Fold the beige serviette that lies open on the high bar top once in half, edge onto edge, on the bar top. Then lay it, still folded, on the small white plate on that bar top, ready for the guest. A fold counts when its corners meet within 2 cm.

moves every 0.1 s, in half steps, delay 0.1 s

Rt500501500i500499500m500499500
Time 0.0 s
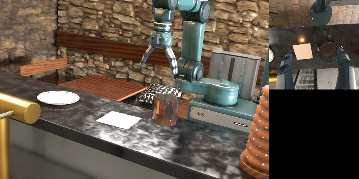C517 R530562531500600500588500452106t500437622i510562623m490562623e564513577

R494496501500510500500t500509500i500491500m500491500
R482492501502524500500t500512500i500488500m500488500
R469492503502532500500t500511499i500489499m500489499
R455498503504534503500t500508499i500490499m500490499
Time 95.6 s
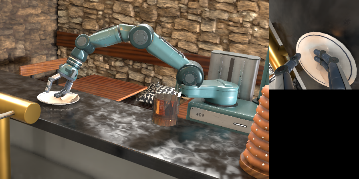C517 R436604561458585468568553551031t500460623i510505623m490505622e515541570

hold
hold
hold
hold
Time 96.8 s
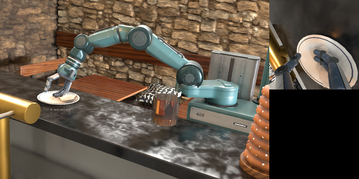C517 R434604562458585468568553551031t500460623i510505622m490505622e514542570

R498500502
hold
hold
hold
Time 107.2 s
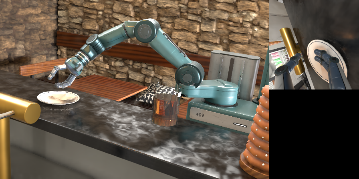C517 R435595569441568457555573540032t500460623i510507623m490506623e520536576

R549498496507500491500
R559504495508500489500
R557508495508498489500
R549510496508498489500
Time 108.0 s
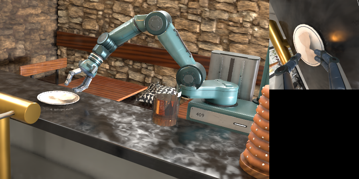C517 R453598567450579463563562547032t500460623i510507623m490506623e530527571

hold
hold
hold
hold
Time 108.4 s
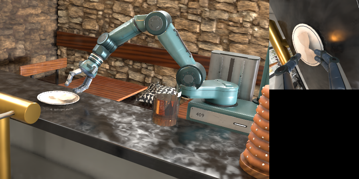C517 R453598567451579463563561547032t500460623i510507623m490506623e529527571

hold
hold
hold
hold
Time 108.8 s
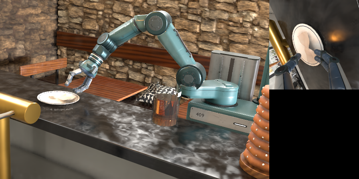C517 R453598567451579463563561547032t500460623i510507623m490506623e529527571

hold
hold
hold
hold
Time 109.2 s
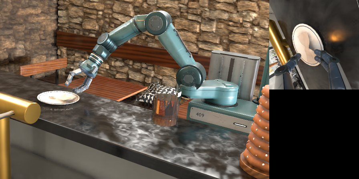C517 R453598567451579463563561547032t500460623i510507623m490506623e529527571

hold
hold
hold
hold
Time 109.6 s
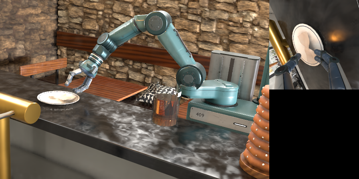C517 R453598567451579463563561547032t500460623i510507623m490506623e529527571

hold
hold
hold
hold
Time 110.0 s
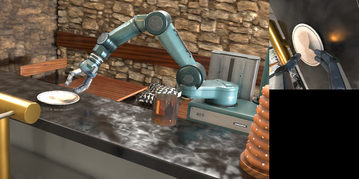C517 R453598567451579463563561547032t500460623i510507623m490506623e529527571

hold
hold
hold
hold
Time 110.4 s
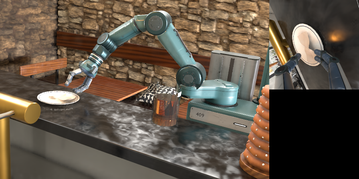C517 R453598567451579463563561547032t500460623i510507623m490506623e529527571

hold
hold
R493484507488506502500
R482472513473510504500
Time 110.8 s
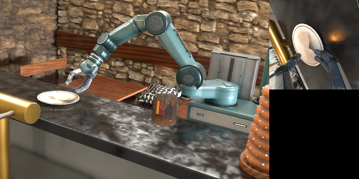C517 R452597568450577461564563544032t500460623i510507623m490506623e529527572

R471472516467512503500
R461474514469512503500
R454478511469512503500
R448480506467512503500
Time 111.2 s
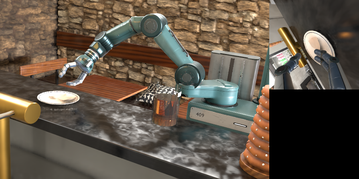C517 R444592570445567450565572524033t500460623i510507623m490506623e526530577

R444484506467514503500
R443490505469514503500
R443494501469514503500
R443498499469514505500
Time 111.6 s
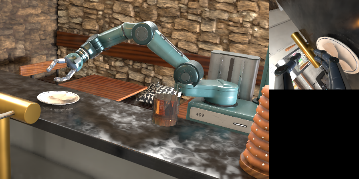C517 R431589571439553442566575500033t500460623i510507623m490506623e518539583

R446504496469514505500
R451510492469512503500
R459516490469514503500
R469520489471514504500
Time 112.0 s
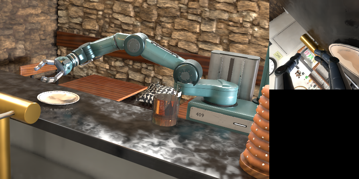C517 R419590570432537437563574476033t500460623i510507623m490506623e511552587

R485512492481508503500
R496504497
hold
hold
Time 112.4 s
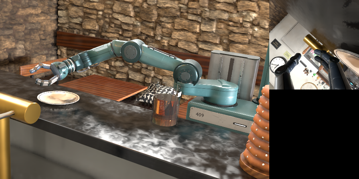C517 R415593569428529437561571464033t500460623i510507623m490506623e509558587

hold
R504498499
hold
hold
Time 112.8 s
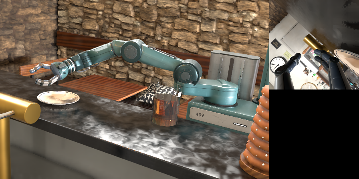C517 R416593569428529437560571464033t500460623i510507623m490506623e509558587

hold
hold
hold
hold
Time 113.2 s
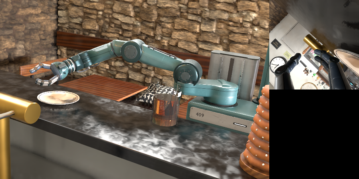C517 R416593569428529437560571464033t500460623i510507623m490506623e509558587

hold
hold
hold
hold
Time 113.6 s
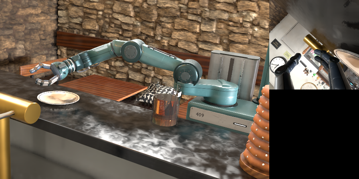C517 R416593569428529437560571464033t500460623i510507623m490506623e509558587

hold
hold
hold
hold
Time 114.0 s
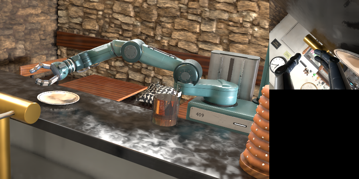C517 R416593569428529437560571464033t500460623i510507623m490506623e509558587

hold
hold
hold
hold
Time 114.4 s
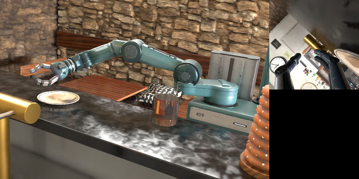C517 R416593569428529437560571464033t500460623i510507623m490506623e509558587

R508496499
R528490500496506499500
R552482504492512497500
R570482503490514496500
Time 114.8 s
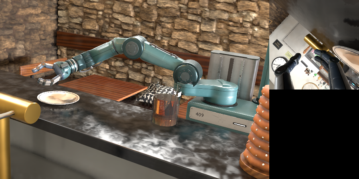C517 R419591570426528438560570461033t500460623i510507623m490506623e510555586

R577488502490514496500
R574498503491514495500
R570506507491512495500
R558510505492510497500
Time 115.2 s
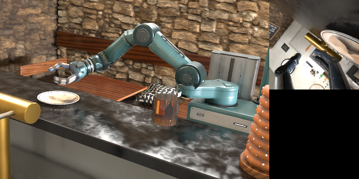C517 R435590570421526445557565449033t500460623i510507623m490506623e520540581

R544510503494508497500
R526506502496504497500
R510502500
hold
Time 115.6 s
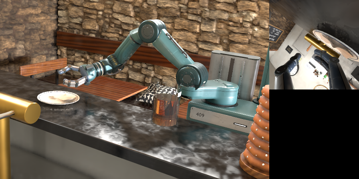C517 R443591571418526449555562444033t500460623i510507623m490506623e525536580

hold
R510466502512494500500t500512500i500514501m500514501
R520434503524488500500t500504500i500529500m500529500
R534426505531486499500t500496500i500528501m500529501
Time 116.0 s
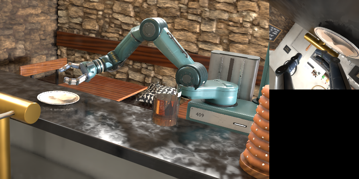C517 R444587571420529448557565450033t500465623i510513624m490512624e526534580

R545430509531484499500i500524499m500524499
R551436512531484499500m500514499
R552444514531484499500
R544456517528486500500
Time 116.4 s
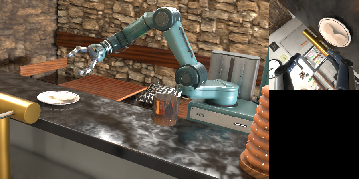C517 R453572574426543447562574473067t500459623i510540624m490540623e537523576

R532468513524488500500
R519482507
R506494501504496499500
hold
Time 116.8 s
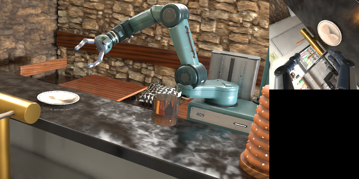C517 R459567576430550449563576488069t500458623i510541623m490542623e544519574

hold
hold
R504498499
hold
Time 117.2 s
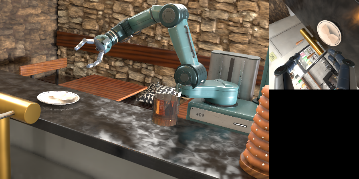C517 R459567576431551449564576489069t500458623i510541623m490542623e544519574

hold
hold
hold
hold
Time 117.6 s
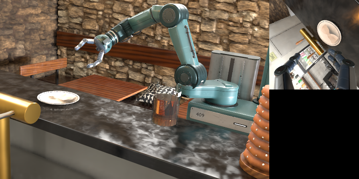C517 R459567576431551449564576489069t500458623i510541623m490542623e544519574

hold
hold
hold
hold
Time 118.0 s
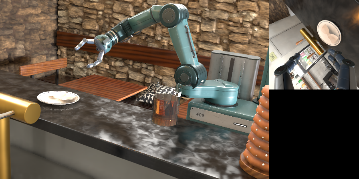C517 R459567576431551449564576489069t500458623i510541623m490542623e544519574

hold
hold
hold
hold
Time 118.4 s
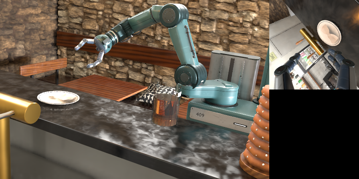C517 R459567576431551449564576489069t500458623i510541623m490542623e544519574

done
